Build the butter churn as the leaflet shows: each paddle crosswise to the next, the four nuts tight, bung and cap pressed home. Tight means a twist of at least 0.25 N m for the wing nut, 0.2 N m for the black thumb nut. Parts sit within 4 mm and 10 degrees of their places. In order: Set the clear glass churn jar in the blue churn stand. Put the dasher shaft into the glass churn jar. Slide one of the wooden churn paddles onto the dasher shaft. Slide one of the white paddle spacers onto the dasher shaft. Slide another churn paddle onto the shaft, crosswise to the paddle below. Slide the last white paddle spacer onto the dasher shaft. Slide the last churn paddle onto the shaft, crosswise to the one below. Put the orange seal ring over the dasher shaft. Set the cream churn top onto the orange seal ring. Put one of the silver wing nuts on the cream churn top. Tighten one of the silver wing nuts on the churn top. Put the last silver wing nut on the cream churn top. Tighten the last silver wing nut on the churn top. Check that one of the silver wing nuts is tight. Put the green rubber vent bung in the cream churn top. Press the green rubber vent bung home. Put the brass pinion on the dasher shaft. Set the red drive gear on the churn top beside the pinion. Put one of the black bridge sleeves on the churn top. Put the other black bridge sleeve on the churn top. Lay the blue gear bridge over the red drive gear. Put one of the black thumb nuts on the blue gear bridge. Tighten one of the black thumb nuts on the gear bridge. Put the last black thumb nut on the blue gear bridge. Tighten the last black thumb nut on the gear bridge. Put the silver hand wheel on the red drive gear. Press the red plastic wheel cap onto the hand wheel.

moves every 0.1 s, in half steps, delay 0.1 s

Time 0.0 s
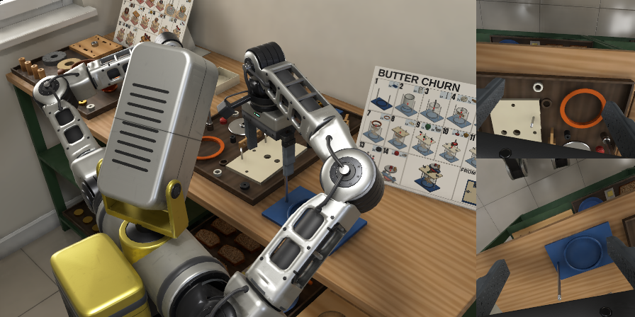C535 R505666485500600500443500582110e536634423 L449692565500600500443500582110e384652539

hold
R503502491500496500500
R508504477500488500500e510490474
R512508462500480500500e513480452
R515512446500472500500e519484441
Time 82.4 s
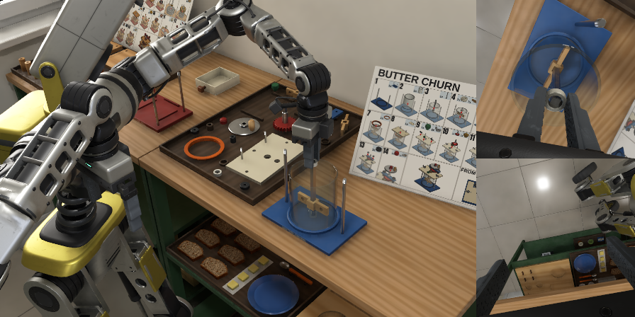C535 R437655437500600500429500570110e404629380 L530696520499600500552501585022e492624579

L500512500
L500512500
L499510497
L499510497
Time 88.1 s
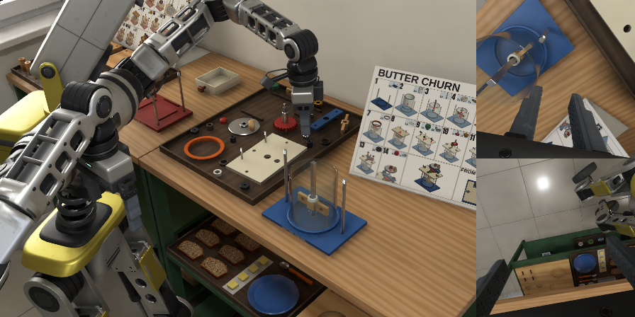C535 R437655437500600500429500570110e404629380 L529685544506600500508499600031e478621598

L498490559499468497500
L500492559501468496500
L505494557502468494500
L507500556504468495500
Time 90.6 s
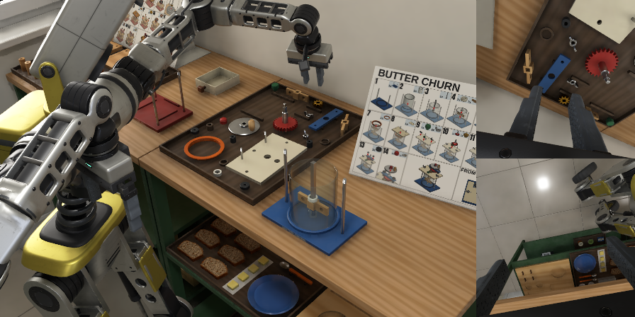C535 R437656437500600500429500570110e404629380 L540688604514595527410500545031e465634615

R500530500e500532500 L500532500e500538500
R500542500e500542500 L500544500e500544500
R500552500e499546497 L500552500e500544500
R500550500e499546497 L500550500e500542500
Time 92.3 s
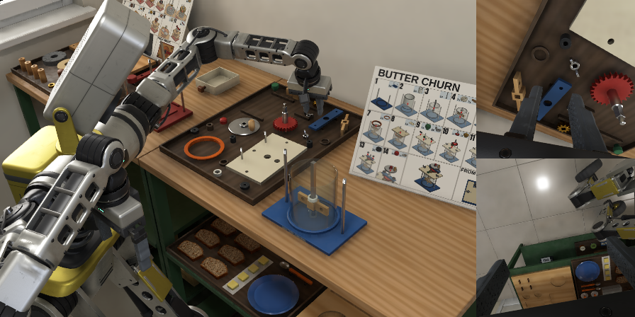C535 R437679437500600500429500570110e404652380 L540711604514595528411500545031e464660616

L450498539492498504500
L437498545490498505500
L431500549490498505500
L434502553492498505500
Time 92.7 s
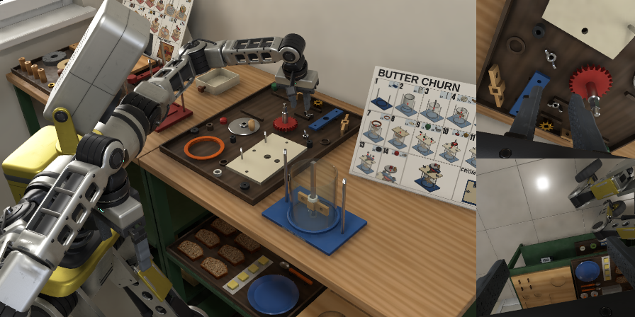C535 R437679437500600500429500570110e404652380 L528710613511597522410501543031e454682622

L448502549494496506500e472556501
L468500542494496504500e479510505
L504500529501496503500
L541500517506494500500
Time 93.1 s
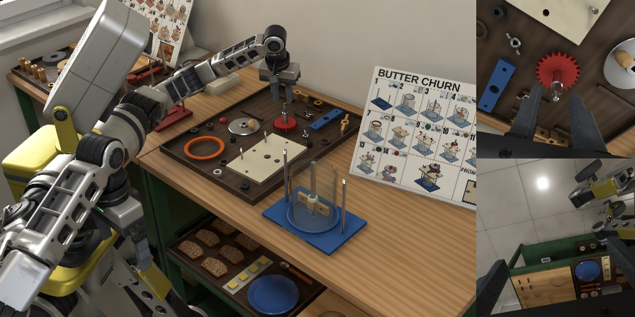C535 R437679437500600500429500570110e404652379 L519711623508598516409501541031e450687623

L570500506510494497500
L583502500510494495500
L579508499508494496500
L571514498506496496500e550426467
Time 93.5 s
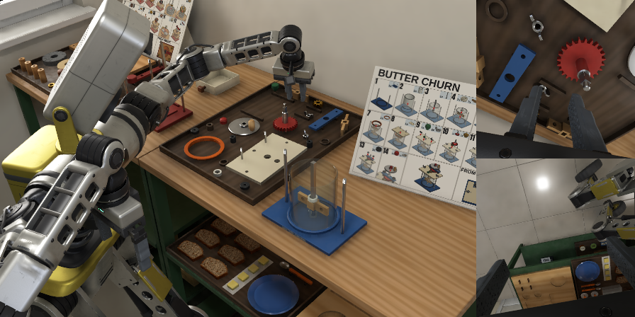C535 R437679437500600500429500570110e404652380 L534711624508597524407499537031e460667619

L563520495504498495500
L558522493503498497500
L554520492505498498500
L552522491
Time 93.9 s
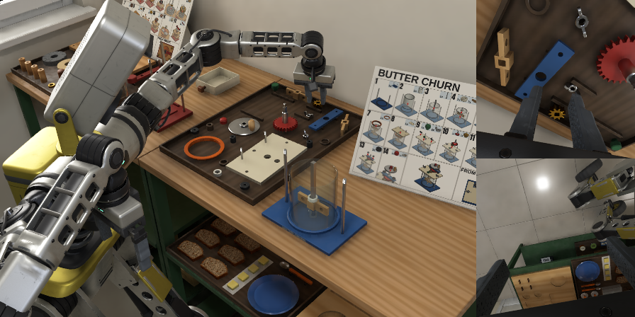C535 R437679437500600500429500570110e404653380 L547715624509596527406499535031e472658610

L550522492503498497500
L550522492503498497500
L551524493505498498500
L547528494
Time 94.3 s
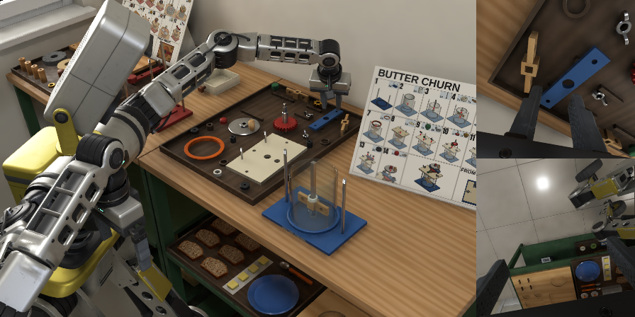C535 R437679437500600500429500570110e404653380 L558720622510595530406499533031e483659599

L534530489502500501500e545506440
R500500500 L526516492503500499500e538486437
L519496501
L508494503501498498500
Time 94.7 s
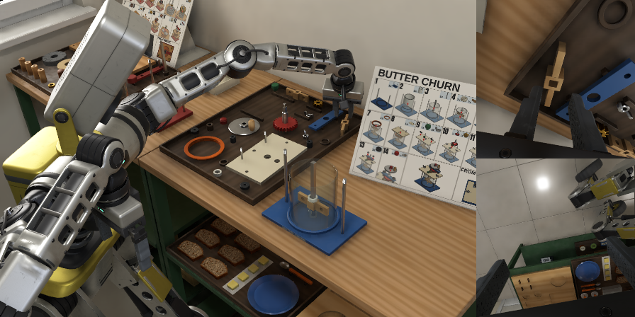C535 R437679437500600500429500570110e404652380 L566725620510594533406499533031e491659588

hold
hold
hold
L497500501
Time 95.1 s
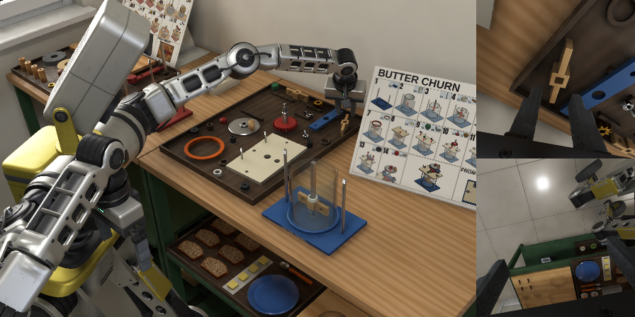C535 R437679437500600500429500570110e404652380 L566724621510594533405499532031e491659588

L497500503
L499500504499502497500
L499500504
L499500502500500500500
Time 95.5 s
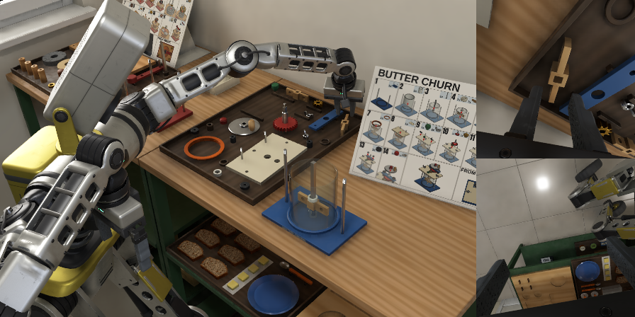C535 R437679437500600500429500570110e404652380 L566724621512594532405501533031e490658589

hold
hold
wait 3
R500502500
L500502500
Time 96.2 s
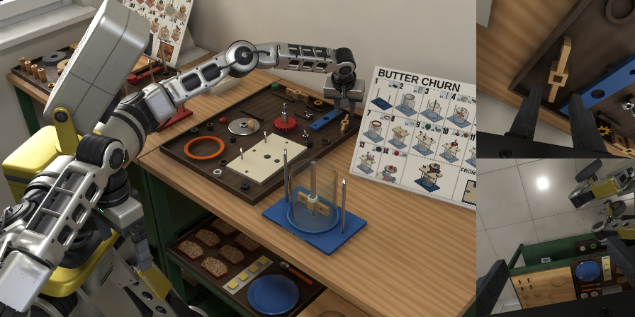C535 R437679437500600500429500570110e404652380 L566724621511594532405500532031e490659589

R500504500 L500504500
R500504500 L500504500
R500504500e500508500 L500504500e499500496
R500506500 L500506500
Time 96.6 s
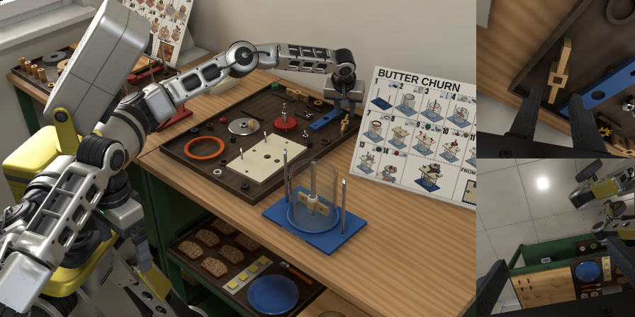C535 R437680437500600500429500570110e404653379 L566725621511594532405500532031e490659588

R500506500e500508500 L500506500e501506498
R500506500 L497508501
R500508500e500508500 L498508499e499508502
R500510500 L500508500
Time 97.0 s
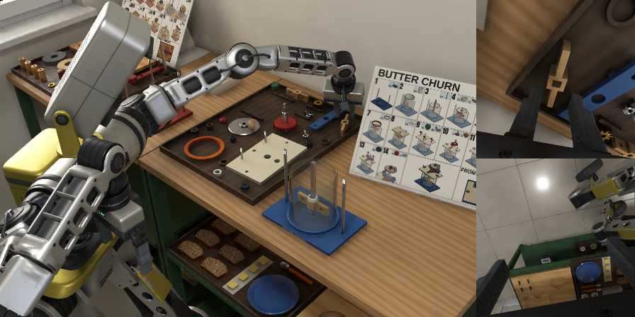C535 R437682437500600500429500570110e404655380 L565727621511594532405500532031e490660588

R500508500e500510500 L500508500e500510500
R500508500 L500508500
R500510500e500510500 L500510500e500512500
R500510500 L502510501
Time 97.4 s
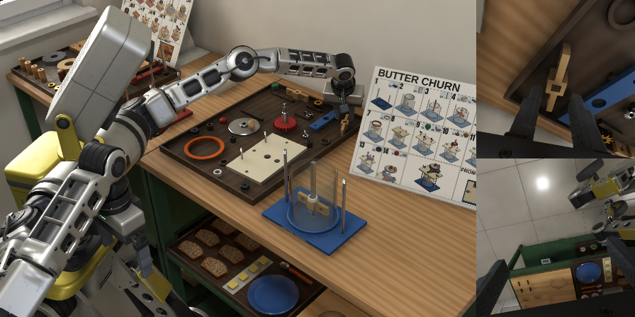C535 R437684437500600500429500570110e404657380 L566729621511594532405500532031e490662588

R500510500e500512500 L499510502e500512500
R500510500 L500510500
R500510500e500512500 L501510498e500510500
R500510500 L501510498
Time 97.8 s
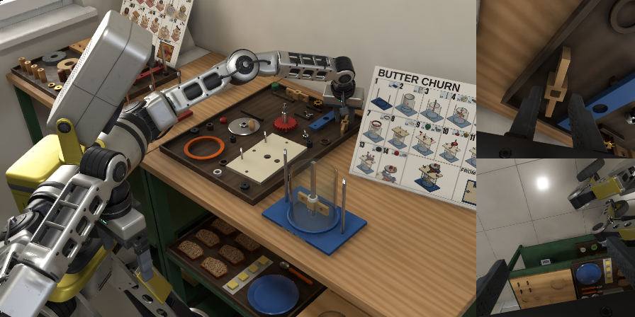C535 R437686437500600500429500570110e404659379 L566731621511594532405500532031e490665588

R500510500e500510500 L500510500e500510500
R500510500e500510500 L499510502e500510500
R500508500e500510500 L500510500e500510500
R500508500e500508500 L500508500e500508500
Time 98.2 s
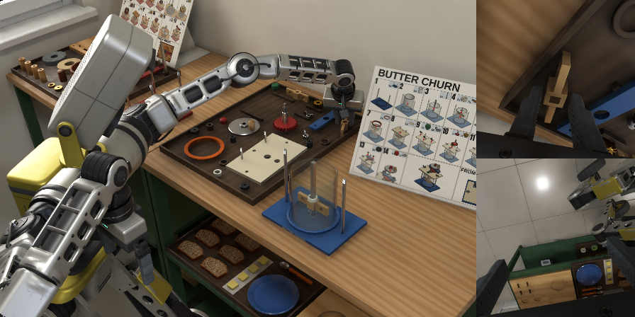C535 R437688437500600500429500570110e404661379 L566733621511594532405500532031e490667588

R500508500e500508500 L500508500e500508500
R500508500e500508500 L500508500e500508500
R500506500 L500506500
R500506500e500506500 L500506500e500506500
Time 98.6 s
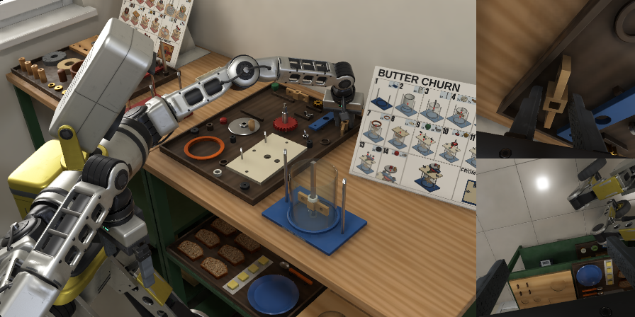C535 R437690437500600500429500570110e404663379 L566735621511594532405500532031e490669588

R500506500
Re500506500 L500504500e500506500
R500502500 L500504500
R500502500
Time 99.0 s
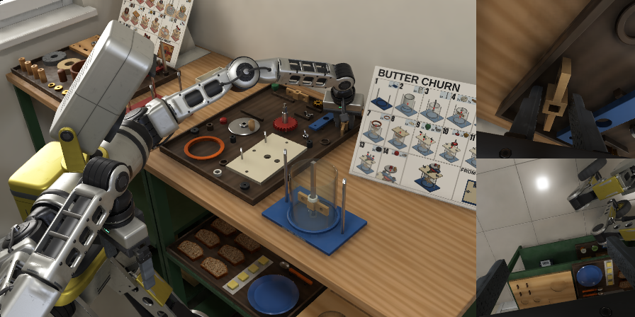C535 R437691437500600500429500570110e404664380 L566736621511594532405500532031e490670588

R500502500
hold
hold
L500502500500500500469
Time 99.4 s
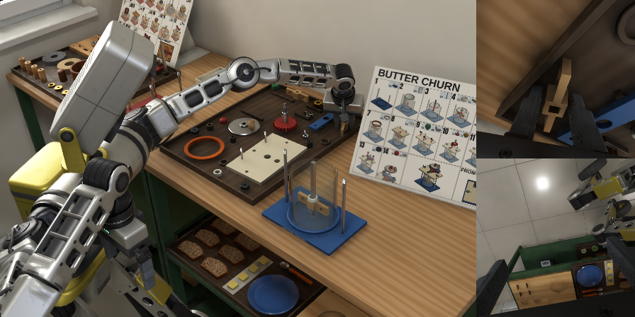C535 R437691437500600500429500570110e404664379 L566736621511594532405500532031e490670588

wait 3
L500500500
hold
hold
L497490501
L495480502
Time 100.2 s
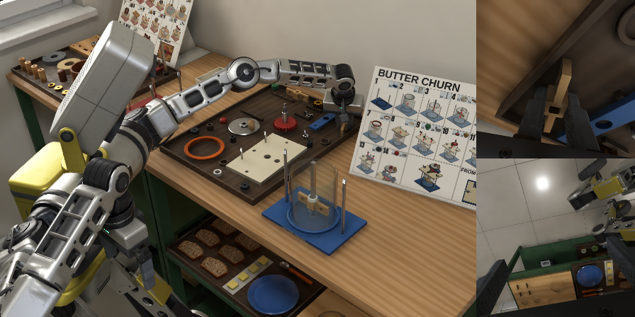C535 R437691437500600500429500570110e404664379 L566736621511594532405500532021e490669588

L496470501
L494462498
L491456495
L486456491
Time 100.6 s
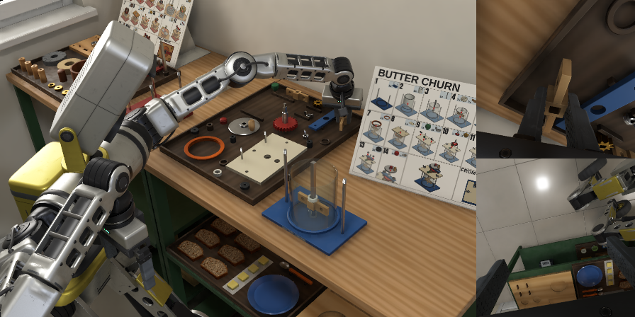C535 R437691437500600500429500570110e404664379 L564729621511594532405500532021e488664590

L477454481500502500500
L465450472500506500500
L458444463499508502500
L456442458499508502500
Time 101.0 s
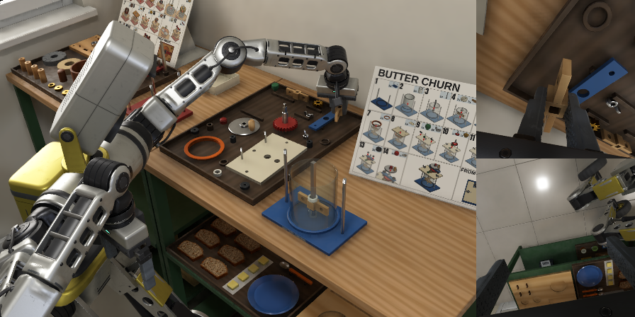C535 R437691437500600500429500570110e404664379 L558718616513594532406501535021e479653595

L454444456501508503500e449450511
L450446456499510502500
L451448454499510502500
L455450449500508500500
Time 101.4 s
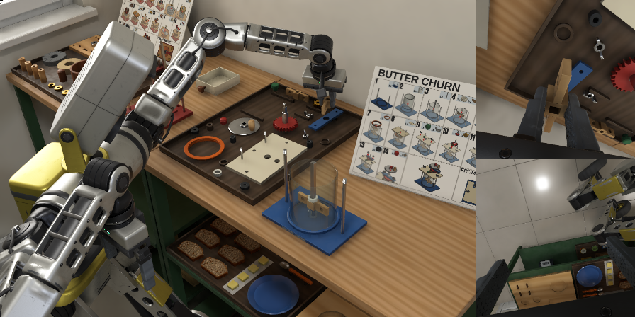C535 R437691437500600500429500570110e404664380 L548705607515594531409500542021e467643598

L464456440500508500500
L474464431499510502500
L481470423499510502500e495488490
L486472416499510502500e504500495
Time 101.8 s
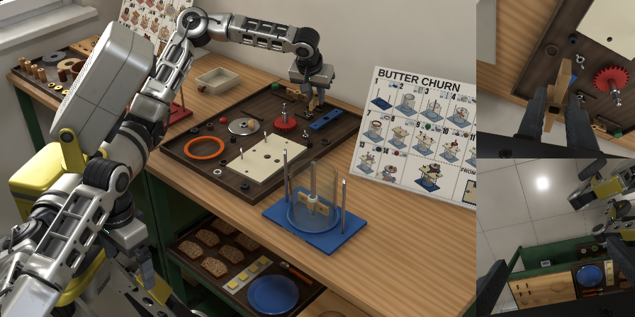C535 R437691437500600500429500570110e404664380 L540696593517594530413500549021e462637597

L488472417500512500500
L487470419500512500500e512496485
L490468417500510500500e517504487
L493472421499510502500e521502482
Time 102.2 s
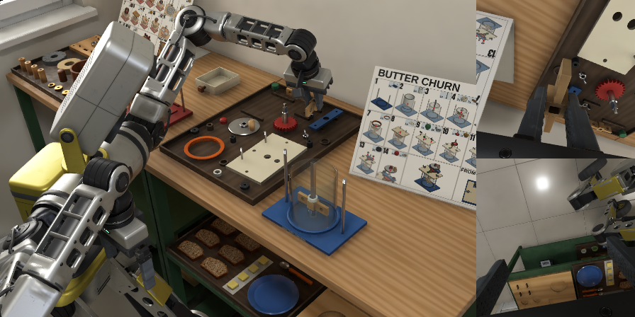C535 R437691437500600500429500570110e404665380 L537689574519594529417500556021e465637594

L493472421499510502500e523500477
L491472420498510499500
L491474420498512499500e520494469
L492476423500512500500e522498468
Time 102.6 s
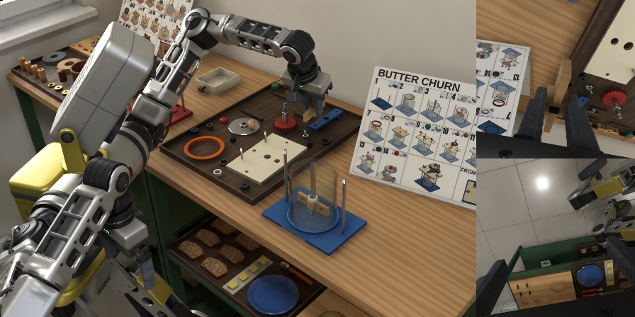C535 R437691437500600500429500570110e404665380 L535683556521594527422500562021e470636587

L492484433500508500500e524502470
L491490442500506500500
L493498449500506500500e516498474
L494504453
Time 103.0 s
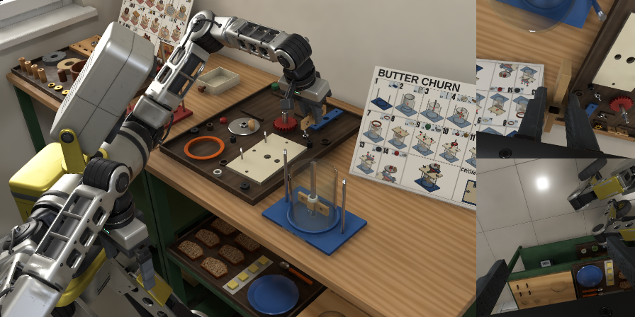C535 R437691437500600500429500570110e404664380 L533680542523594526426500567021e474635581

L494510457499504502500e519508482
L492510457
L494508459498504499500
L492504459e512504479
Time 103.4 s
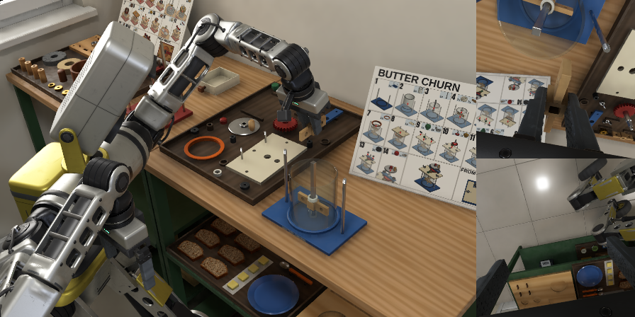C535 R437691437500600500429500570110e404664380 L532682532523594525428499569021e477636576

L492506459500504500500e524516481
L495508460500504500500e531526484
L495504468e528528487
L496502477500502500500e522524491
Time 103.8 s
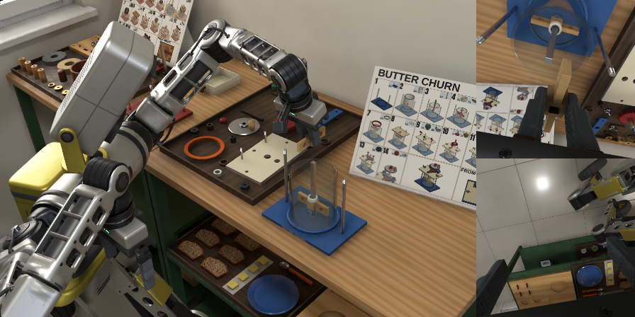C535 R437691437500600500429500570110e404665380 L530683523524594524430500571021e483641572

L498500489
L499500497
hold
hold
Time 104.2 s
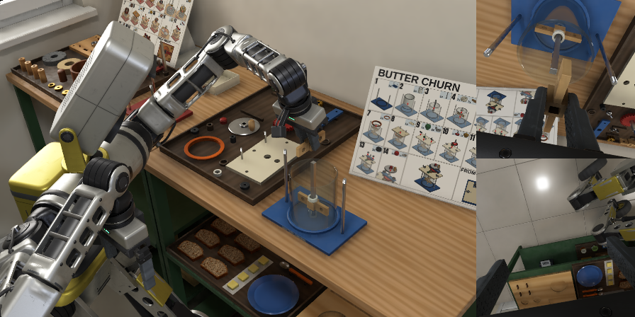C535 R437691437500600500429500570110e404664380 L529683521524594524430500572021e484642571

hold
L501504498
L501508496
L504516495
L504520495e510514497
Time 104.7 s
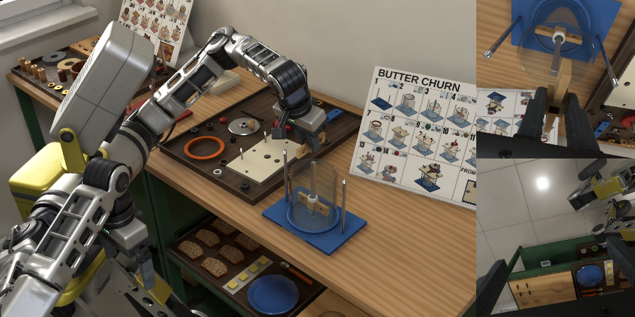C535 R437691437500600500429500570110e404664380 L530685520524594524430500572021e484642571

L504520495
L503518497
L503516499
L502514501
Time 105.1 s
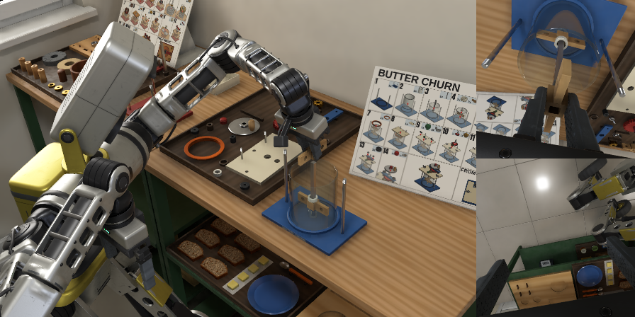C535 R437691437500600500429500570110e404665380 L531689519524594524430500572021e486645571

L502510501
L500508500
L501508498
L501506498
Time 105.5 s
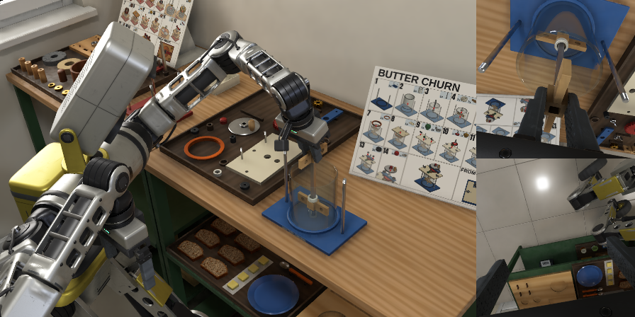C535 R437691437500600500429500570110e404665380 L531691519524594524430500572021e486645571

hold
L500500500
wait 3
L499500502
hold
L499500502
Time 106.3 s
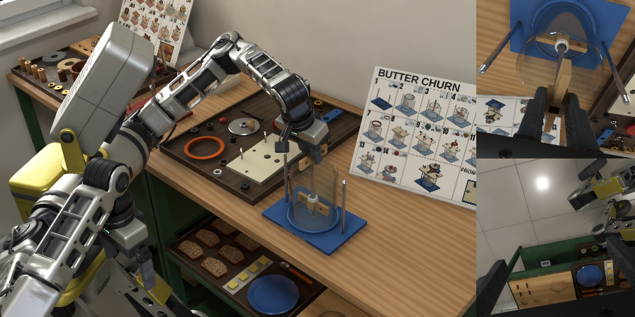C535 R437691437500600500429500570110e404665380 L531692519524594524430500572021e486646571

L499502502
L499504502
L500506500
L500508500
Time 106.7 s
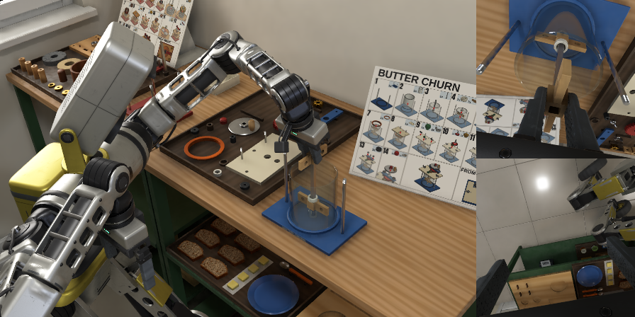C535 R437691437500600500429500570110e404665380 L531692520524594524430500572021e486646571

L500508500
L500506500
L502506501
L500506500
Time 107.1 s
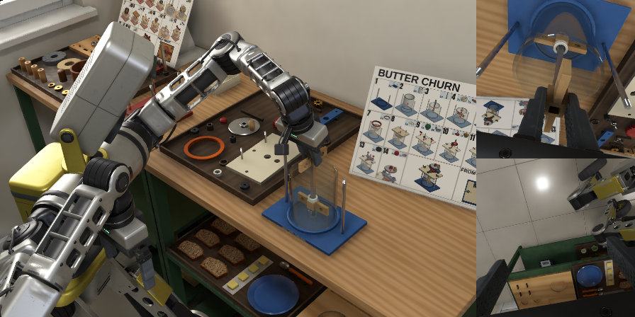C535 R437691437500600500429500570110e404665380 L531694520524594524430500572021e487646572

L500506500
L500506500
L500508500
L500508500
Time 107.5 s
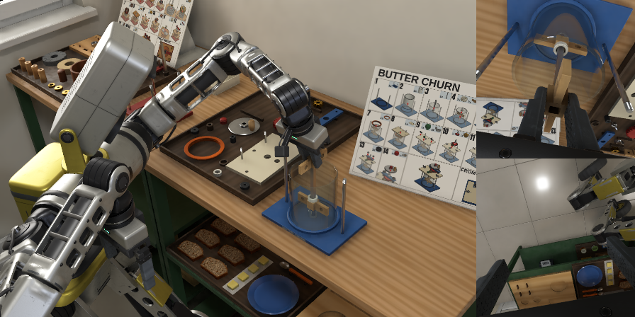C535 R437691437500600500429500570110e404665380 L531695520524594524430500572021e487647572

L500508500
L500510500
L500512500
L500512500
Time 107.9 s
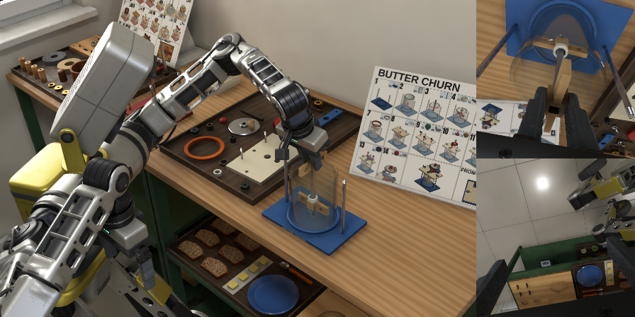C535 R437691437500600500429500570110e404665380 L531697520524594524430500572021e487647572

L500510500
L500510500
L500510500
L498510499
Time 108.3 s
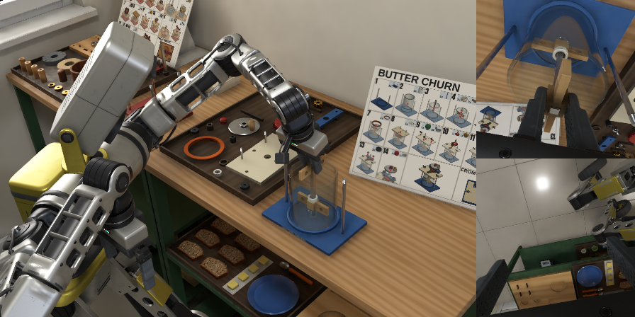C535 R437691437500600500429500570110e404665380 L531700520524594524430500572021e488648572

L497510501
L497512501
L498512499
L500510500
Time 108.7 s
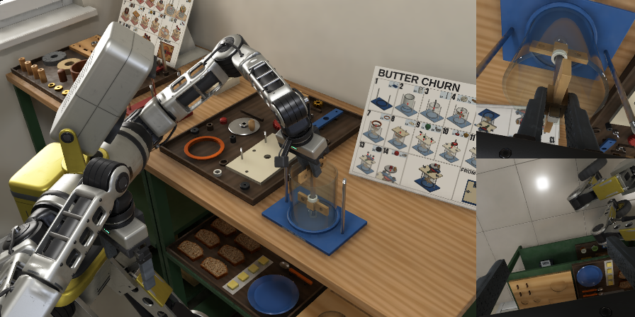C535 R437691437500600500429500570110e404665380 L530702520524594524430500572021e488649573

L502508501
L502510501e506510502
L500512500
L500510500
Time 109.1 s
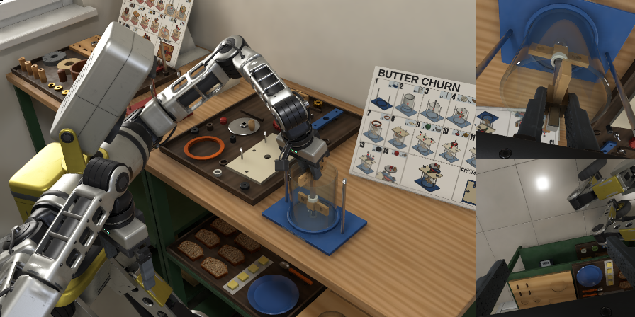C535 R437691437500600500429500570110e404665380 L531704520524594524430500572021e489650573

L501508498
L501510498
L500512500
L499510502
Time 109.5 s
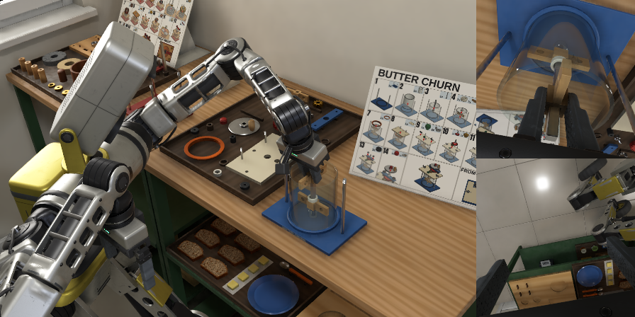C535 R437691437500600500429500570110e404665380 L531707520524594524430500572021e489651573

L499510502
L500510500
L500510500
L500510500
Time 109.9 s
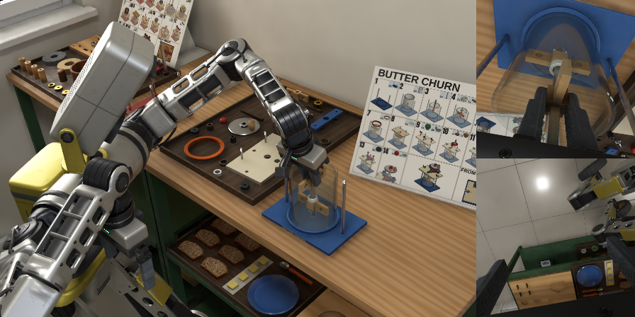C535 R437691437500600500429500570110e404665380 L531709520524594524430500572021e490652573

L500510500
L501510498
L501512498
L498512499
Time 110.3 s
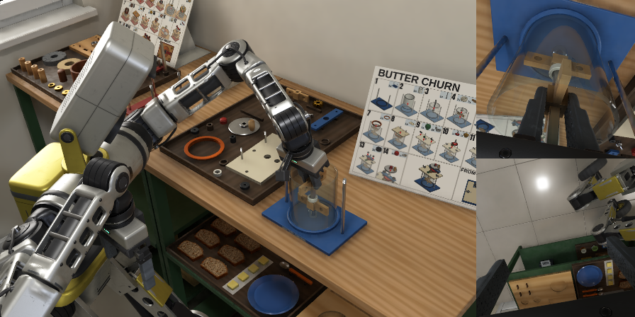C535 R437691437500600500429500570110e404665380 L531711520524594524430500572021e490652573

L498508499
hold
hold
hold
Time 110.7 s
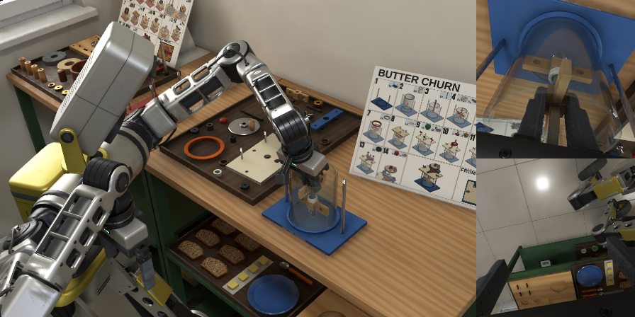C535 R437691437500600500429500570110e404665380 L531713520524594524430500572021e490653573

L500500500500500500515
hold
hold
hold
hold
